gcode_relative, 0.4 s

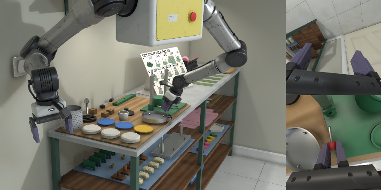R 298 -423 53, 43 16 -89, 14 -98 -11, 17. L 56 447 228, -2 -9 -100, 30 95 -9, 94. Base. Camera -874 1055 668, 64 -71 -28, -74 -67 2

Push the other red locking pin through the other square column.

T1 G91 G1 X15.9 Y-8.6 Z-9.5 A-5.5 B0.5 C6.8 S9.6
